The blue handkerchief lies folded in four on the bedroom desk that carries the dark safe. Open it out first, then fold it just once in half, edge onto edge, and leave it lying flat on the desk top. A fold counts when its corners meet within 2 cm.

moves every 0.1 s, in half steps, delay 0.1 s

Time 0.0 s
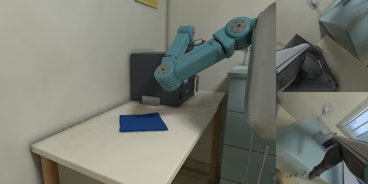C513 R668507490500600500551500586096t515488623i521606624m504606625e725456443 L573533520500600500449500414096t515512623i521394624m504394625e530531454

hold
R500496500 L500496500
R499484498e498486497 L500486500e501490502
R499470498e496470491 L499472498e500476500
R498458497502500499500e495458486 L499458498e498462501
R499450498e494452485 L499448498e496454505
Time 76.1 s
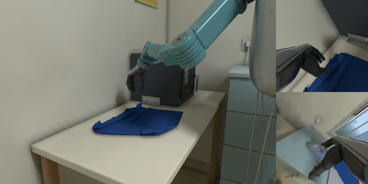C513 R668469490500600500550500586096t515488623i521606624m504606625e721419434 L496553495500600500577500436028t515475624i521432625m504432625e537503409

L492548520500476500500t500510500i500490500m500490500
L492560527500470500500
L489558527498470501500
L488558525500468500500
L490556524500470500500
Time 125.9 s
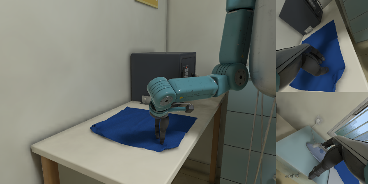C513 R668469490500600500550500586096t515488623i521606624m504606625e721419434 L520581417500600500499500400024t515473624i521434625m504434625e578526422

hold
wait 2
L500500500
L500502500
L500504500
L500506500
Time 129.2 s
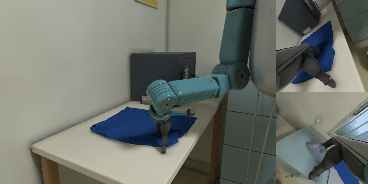C513 R668469490500600500550500586096t515488623i521606624m504606625e721419434 L520582412500600501497501400096t515513623i521395624m504391625e577525418

L502506492
L502506492
L502506492
L500504493
L500504493
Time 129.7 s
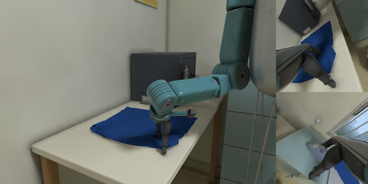C513 R668469490500600500550500586096t515488623i521606624m504606625e721419434 L520582410500600501497501400096t515513623i521394624m504395626e577525417

L500506493
L502506492
L500506490m500504500
L500504490
L500504493m500503500
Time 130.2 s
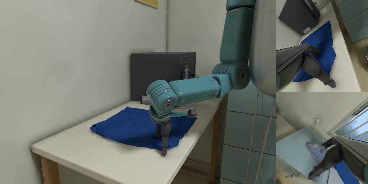C513 R668469490500600500550500586096t515488623i521606624m504606625e721419434 L520581409500600501497501400096t515513623i521394624m504396626e576525416

L501504494m500502501
L501504494m500501501
L501506494m501501501
Lm501501500
L499504498
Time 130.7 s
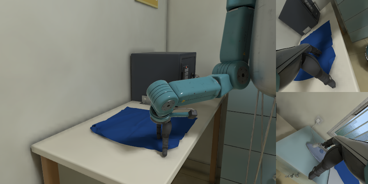C513 R668469490500600500550500586096t515488623i521606624m504606625e721419434 L520582407500600501497500400096t515513623i521394624m504394625e576525415

Lm501502501
L500504500
Lm500502501
hold
L500498500500500500500
L500486500497500499500
L500476500m500501500
L501482502m500499499
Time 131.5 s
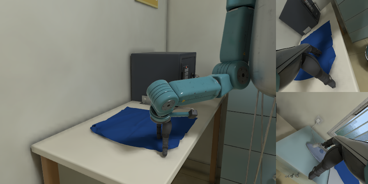C513 R668469490500600500550500586096t515488623i521606624m504606625e721419434 L520580407500600500497500400096t515513623i521394624m504396626e576524415

Lm500498499
hold
hold
L502498503t500495501i500506501m500507500
L502498506500502500500t500489501i500511501m500512500
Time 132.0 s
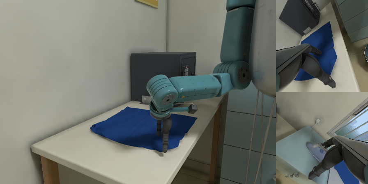C513 R668469490500600500550500586096t515488623i521606624m504606625e721419434 L520578407500600499497499400096t515512623i521394624m504394625e577525415

L504500507t500488501i500512501m500513500
L504500507500504500500t500487500i500512500m500513500
L506500508t500487500i500512500m500513500
L504500507500502500500t500487500i500512500m500512500
L504500507500502500500t500487500i500512500m500512500
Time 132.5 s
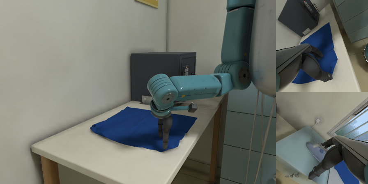C513 R668469490500600500550500586096t515488623i521606624m504606625e721419434 L521578409500600499495499400063t515493624i521414625m504415625e578525416

L504500507500504500500t500495500i500503500m500501500
L504500507t501482498i500511499m500505499
L503500508500502500500t500499500i500504500m500503500e501502512
L504500509500502500500t500499500i500502500m500501500e500502514
L504500509500504500500t501487497i500510498m500506499e501502512
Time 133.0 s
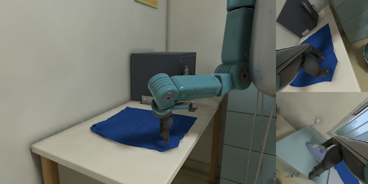C513 R668469490500600500551500586096t515488623i521606624m504606625e721419434 L522578411500600499493499400038t516479624i521426625m505424625e579525417

L503502505t500501500i500499500m500501500
L503504505500502500500
L502506503
L501508502
L500510500
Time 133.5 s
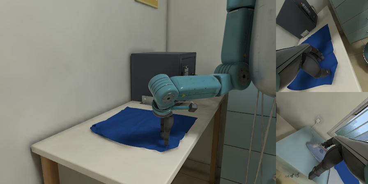C513 R668469490500600500550500586096t515488623i521606624m504606625e721419434 L523579412500600499491499400040t515480624i521425625m505425625e579526419

L500510500
hold
hold
hold
L502502499
L504504499
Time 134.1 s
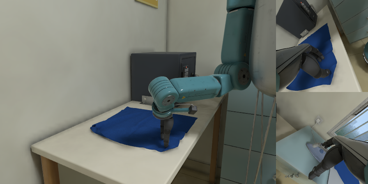C513 R668469490500600500550500586096t515488623i521606624m504606625e721419434 L523580412500600499491499400040t515481624i521425625m505425625e579526418

L506506498
hold
L500506500
L500508500
L500508500
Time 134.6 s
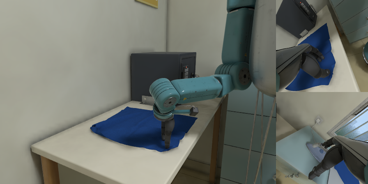C513 R668469490500600500550500586096t515488623i521606624m504606625e721419434 L524581412500600499491499400040t515481624i521425625m505425625e580526418

hold
Lm499500501
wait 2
Lm500499501
hold
Li500499501
hold
Lm500498501
L499508498500500500500
L499506498502500499500
hold
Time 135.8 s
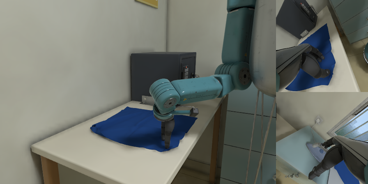C513 R668469490500600500550500586096t515488623i521606624m504606625e721419434 L524581412500600501491501400040t515481624i521426626m504426625e579526418

L500506500i501499500
L500506500498500501500
Lt500501501
Li500499500
Lt499501501
hold
Li499500500m500498500
Lt499502500
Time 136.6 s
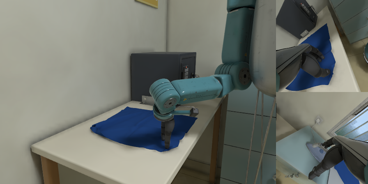C513 R668469490500600500550500586096t515488623i521606624m504606625e721419434 L523581412500600501491500400040t516480625i522425626m504425626e579526418

L500508500t499507500i500496500m500493500
L501508497t499515500i500490500m500487500
L501508494t499518499i500487499m500485499
L500508493t499518499i500488500m500487500
L499508491t500515499i500494500m500492500
